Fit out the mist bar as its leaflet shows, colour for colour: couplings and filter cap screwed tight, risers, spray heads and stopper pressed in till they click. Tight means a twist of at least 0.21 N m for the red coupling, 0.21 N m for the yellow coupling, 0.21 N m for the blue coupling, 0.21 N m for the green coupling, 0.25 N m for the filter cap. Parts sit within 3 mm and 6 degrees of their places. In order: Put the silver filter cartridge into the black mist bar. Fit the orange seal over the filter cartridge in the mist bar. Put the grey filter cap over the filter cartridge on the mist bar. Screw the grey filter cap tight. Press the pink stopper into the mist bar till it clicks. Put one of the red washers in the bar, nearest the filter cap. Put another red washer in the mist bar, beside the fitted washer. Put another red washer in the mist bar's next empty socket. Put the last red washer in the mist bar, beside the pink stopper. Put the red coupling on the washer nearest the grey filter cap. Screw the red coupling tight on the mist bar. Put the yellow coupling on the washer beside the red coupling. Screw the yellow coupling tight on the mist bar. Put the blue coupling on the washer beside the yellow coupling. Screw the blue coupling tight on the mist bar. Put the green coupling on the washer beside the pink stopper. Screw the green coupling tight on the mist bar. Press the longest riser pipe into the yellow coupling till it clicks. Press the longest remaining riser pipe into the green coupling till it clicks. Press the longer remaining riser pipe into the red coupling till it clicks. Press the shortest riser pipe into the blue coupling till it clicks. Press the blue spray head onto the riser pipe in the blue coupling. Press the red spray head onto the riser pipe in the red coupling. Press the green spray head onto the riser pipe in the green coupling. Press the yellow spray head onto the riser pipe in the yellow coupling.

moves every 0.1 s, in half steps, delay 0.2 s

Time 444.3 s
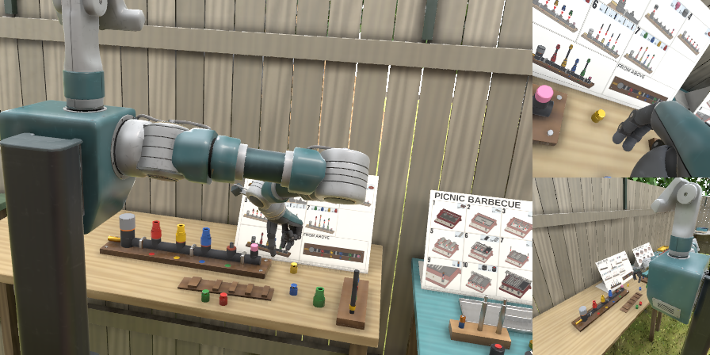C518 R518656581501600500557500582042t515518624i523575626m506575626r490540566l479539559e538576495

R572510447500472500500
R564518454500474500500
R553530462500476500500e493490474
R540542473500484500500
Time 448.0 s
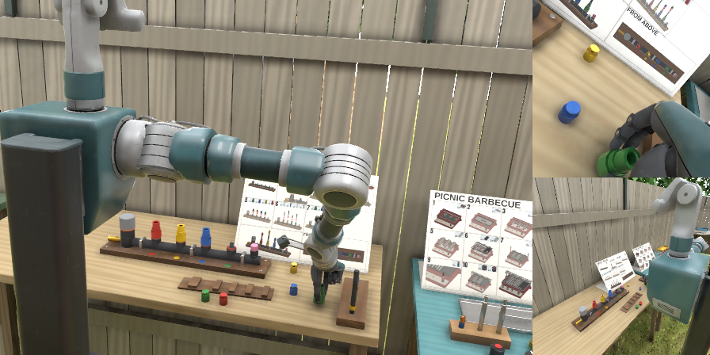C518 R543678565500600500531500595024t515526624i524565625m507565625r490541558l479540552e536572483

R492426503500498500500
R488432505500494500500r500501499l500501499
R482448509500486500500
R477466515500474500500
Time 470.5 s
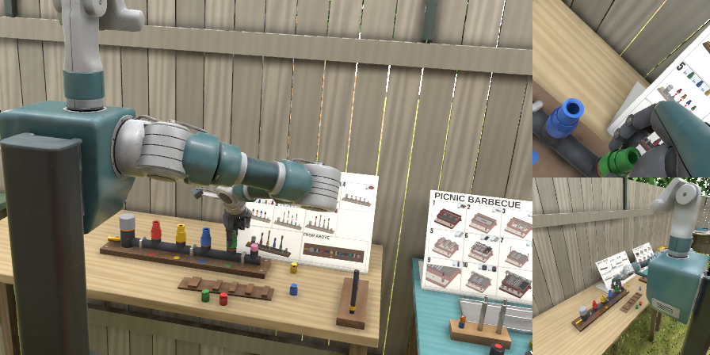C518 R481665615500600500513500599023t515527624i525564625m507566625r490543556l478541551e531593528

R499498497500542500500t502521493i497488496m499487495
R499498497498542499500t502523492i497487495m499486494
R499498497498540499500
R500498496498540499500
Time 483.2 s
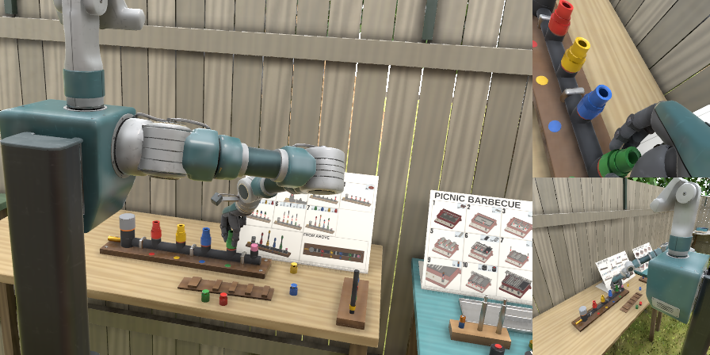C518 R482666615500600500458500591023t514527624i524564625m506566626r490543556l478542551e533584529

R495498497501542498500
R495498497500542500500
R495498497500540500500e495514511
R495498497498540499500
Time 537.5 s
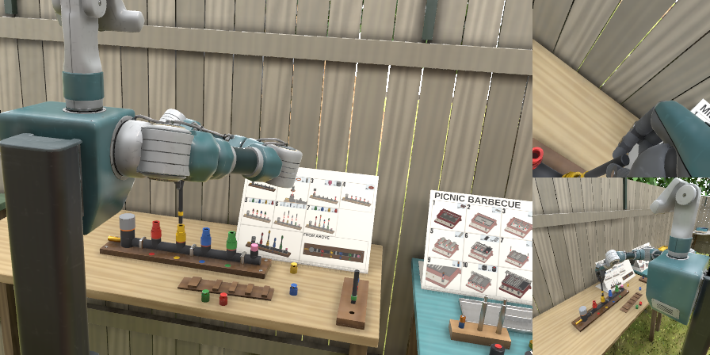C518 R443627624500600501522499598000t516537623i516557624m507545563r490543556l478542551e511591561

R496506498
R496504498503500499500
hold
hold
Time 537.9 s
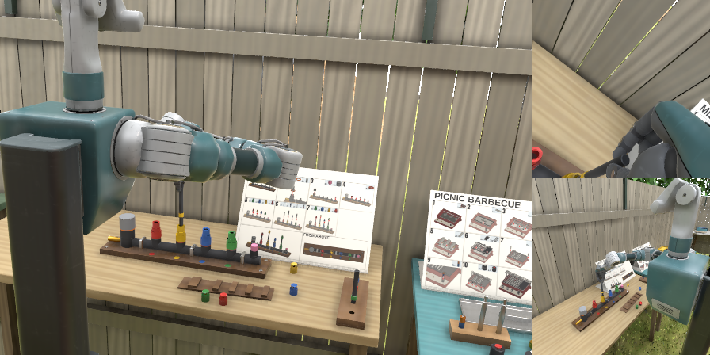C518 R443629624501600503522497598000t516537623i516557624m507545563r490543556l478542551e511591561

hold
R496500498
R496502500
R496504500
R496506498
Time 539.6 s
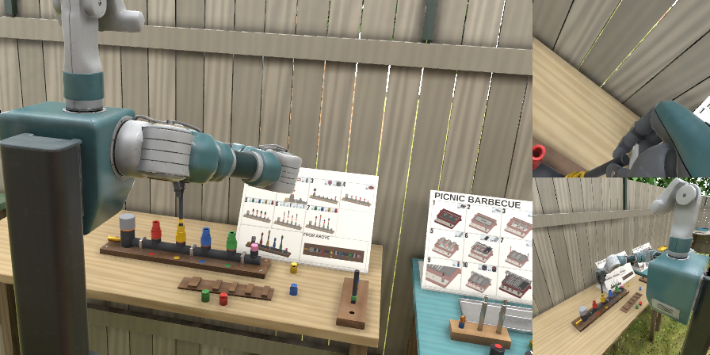C518 R442633624501600504522496597000t516537623i516557624m507545563r490543556l478542551e511594560

R498500499
R498502499
R498504499e503496499
R498508499e503496499
R499510497
R499512497
R498512499
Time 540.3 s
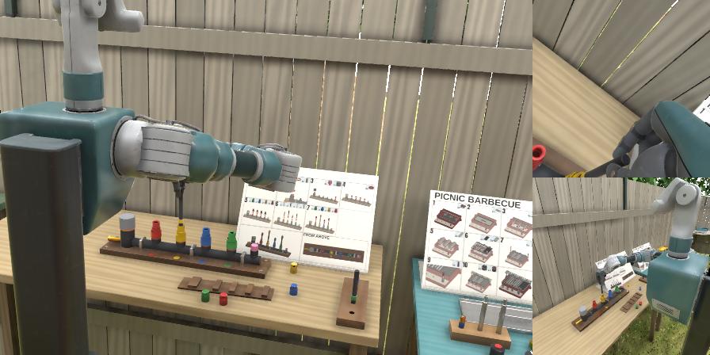C518 R442633624501600504522496597000t516537623i516557624m507545563r490543556l478542551e511593560

hold
R496512498
hold
hold
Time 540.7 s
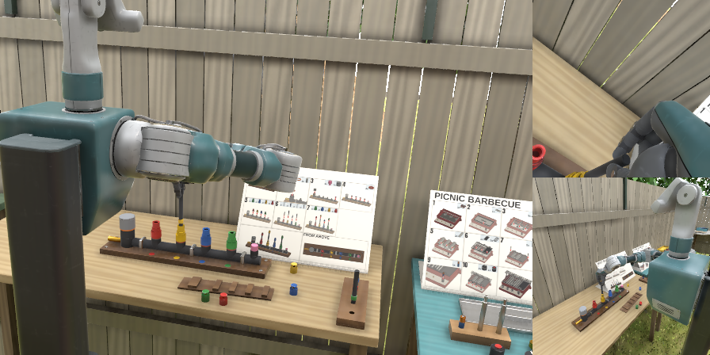C518 R443634624501600504522496597000t516537623i516557624m507545563r490543556l478542551e511594560

hold
R498510499
R498506499
R496504498
R496500498
R496498498
hold
R496496498
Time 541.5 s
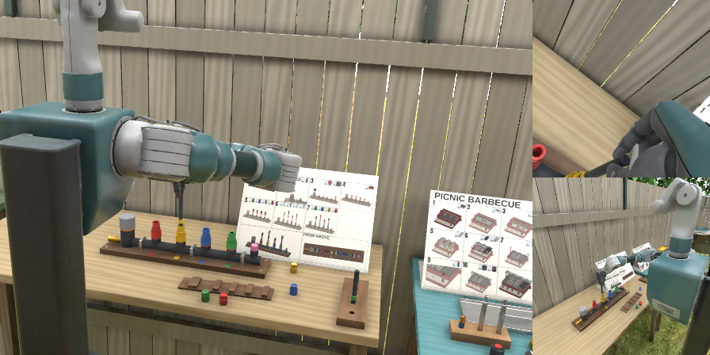C518 R443634624501600504522496597000t516537623i516556624m507545563r490543556l478542551e511593560

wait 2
Rt504523490i504478489
R496496498t504517493i503484493
R496494498t503513495i502487495
R496492500t503510497i501490497
R496490500t502508497i501492497
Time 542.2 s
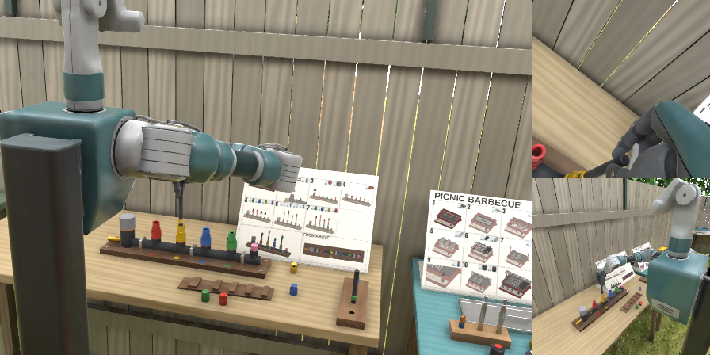C518 R443633624501600503522496597000t516537623i517557624m507545563r490543556l478542551e511593560

R496490498t502507498i501494498
R496490498t502506498i500495498
Ri500496499
Rt499504499m500500501l500500501
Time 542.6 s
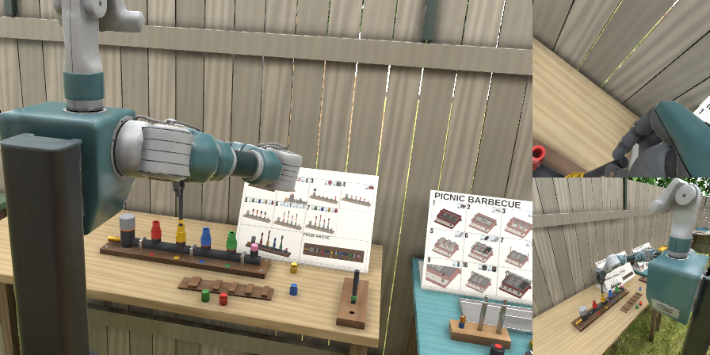C518 R442632624501600504522496598000t518536623i516557625m507545563r490543556l478542551e511593560

hold
Rt499503500m500500502r500499501l501499501
Rl501499501
Rt499502499i501497499
Rt500501500i500499500m500500499r500501500l500501500
Rt500500499i500501500r500501499
Rt500499500
Rt500498500i500502500
Rt499497500i499503500
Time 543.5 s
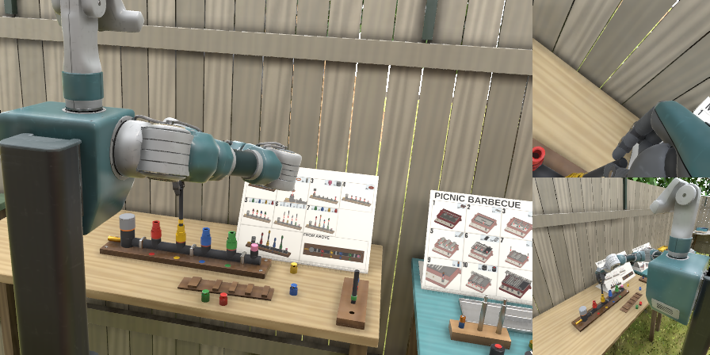C518 R442632624501600504522496597000t519536624i516558625m507545563r490543557l478542552e511593560

Rt499493500i499507500m500500502r500499501l500499501
Rt497490500i499509500m500499505r500498503l500500503
Rt497493500m500499504r500499503l500499504
Rm499499507r500498506l501497504
R496498498r500499505l501497504
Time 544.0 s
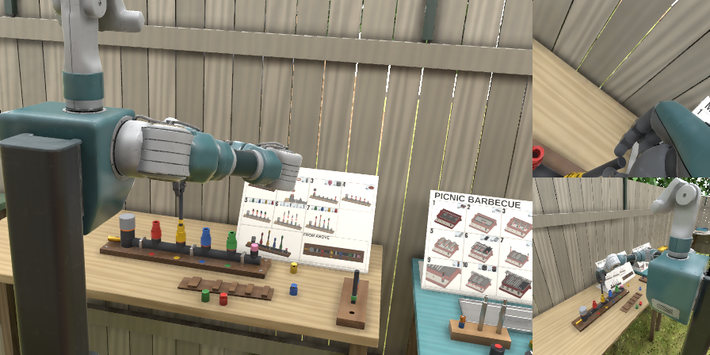C518 R443632624501600504522496597009t518530624i515564625m507544565r490542558l478542553e511593560

R496490498m500500505r500500504l501499503
R496480498r500500502
R497466496m500500502r500500502l500500502
R502458496
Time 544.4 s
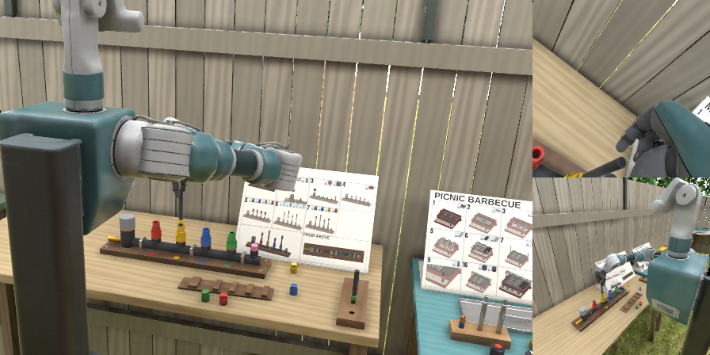C518 R442631624501600504522496597015t515526624i515568625m506543572r490540564l479539558e511592560

R514458489m500500501
R530468481m500501501r500500501
R552488468
R569504461e558490433
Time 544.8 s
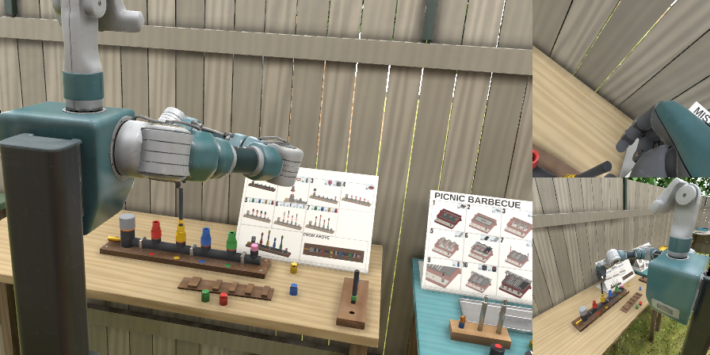C518 R444624623501600504522496597015t515526624i515568625m506543574r490540565l478539559e512589560

R578514456e561490419
R578514456497500501500
R578516456
R577516458
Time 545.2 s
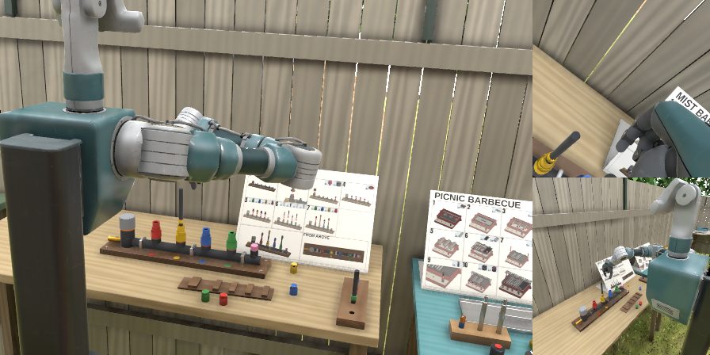C518 R457623616501600504522496597015t515526624i515568625m506544574r490540566l478539560e523587548

R578516456
R578514456
R578514456
R578514456
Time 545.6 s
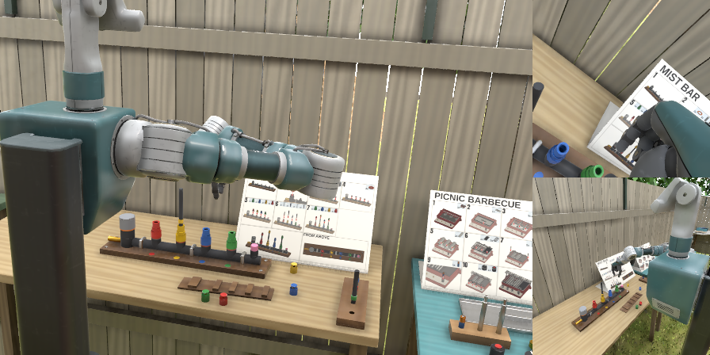C518 R474627607501600503522497598015t515526624i515568625m506544574r490540566l478539560e532585529

R578514456
R577512458
R577514458498502499500
R577514458
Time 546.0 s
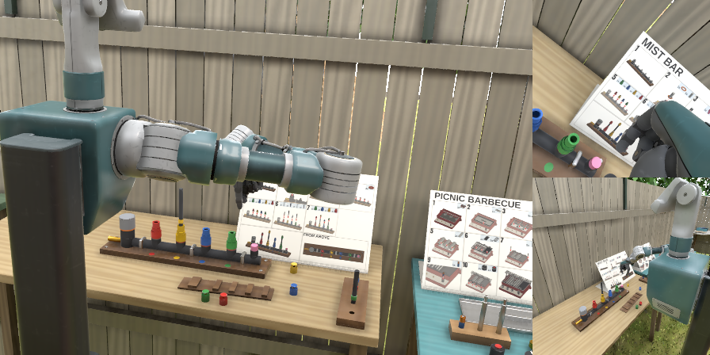C518 R491630599501600503522497598015t515526624i515568625m506544574r490540566l478539560e537580508

R578516456
R578516456499500502500
R578516456
R576514455
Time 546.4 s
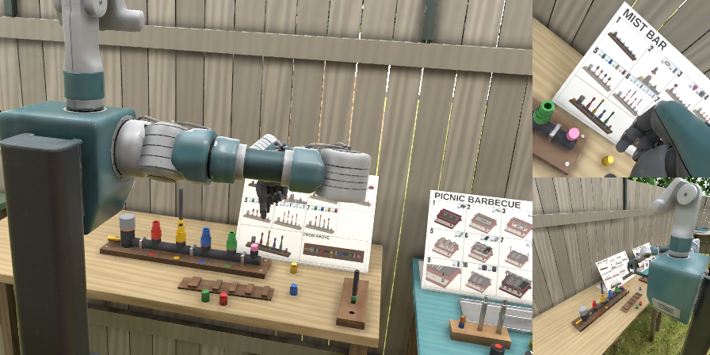C518 R508633590501600502523498597015t515526624i515568625m506544574r490540566l478539560e538573491

R576514455
R578514456e485476450
R578514456498500499500
R578512456
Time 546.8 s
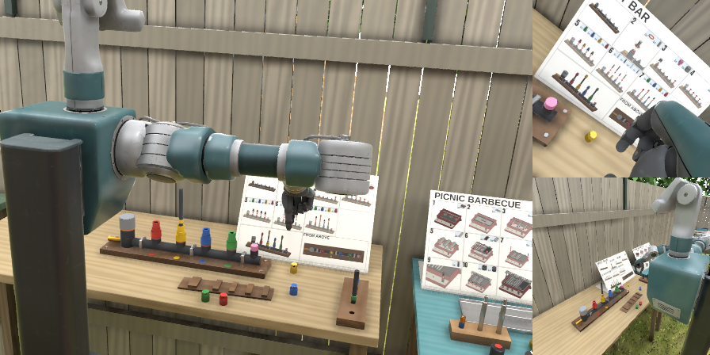C518 R524637581500600501523499597015t515526624i515568625m506544574r490540566l478539560e535565478

R578514456
R578514456
R575514457
R572514460
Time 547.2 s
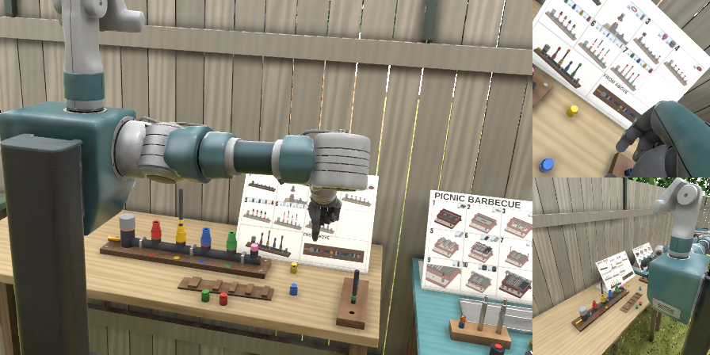C518 R541640572500600501522499597015t515526624i515568625m506544574r490540566l478539560e532561471

R562516466
R553520471
R540526478
R527532482498500499500
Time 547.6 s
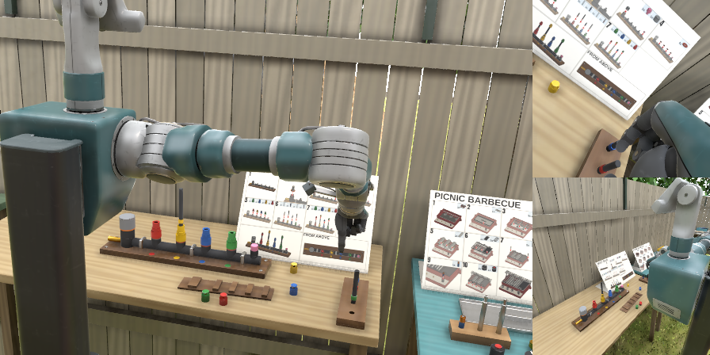C518 R557643564500600501523500597015t515526624i515568625m506544574r490540566l478539560e531559469

R517530488
R513526493
R507520495
R504512497
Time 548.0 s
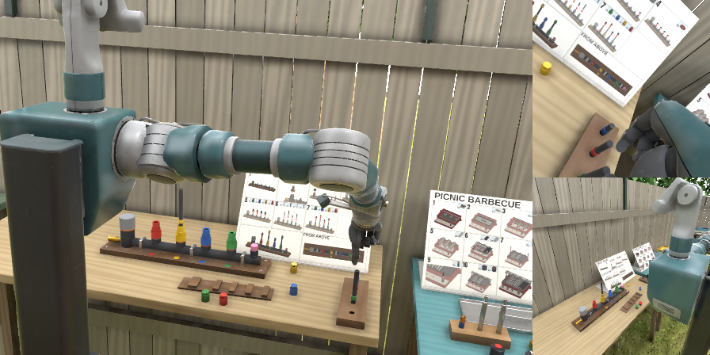C518 R564649560500600500523500597015t515526624i515568625m506544574r490540566l478539560e532561470

hold
hold
hold
hold
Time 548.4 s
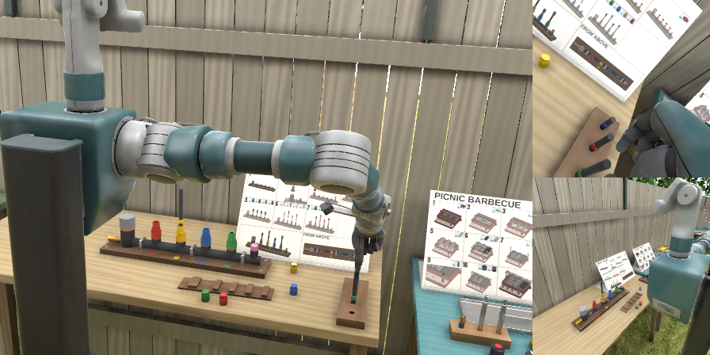C518 R566652560500600500523500597015t515526624i515568625m506544574r490540566l478539560e532562471

hold
R494498499
hold
R496498500
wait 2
R496502500
R496506500
R496512500
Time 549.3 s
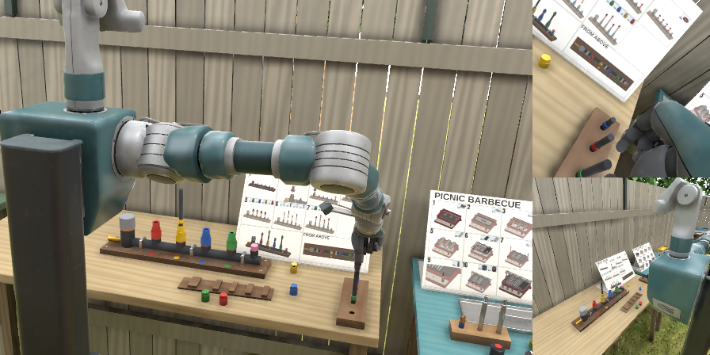C518 R565652560500600500523500597015t515526624i515568625m506544574r490540566l478539560e532562471

R496518503
R496522503
R496524503
R496522500
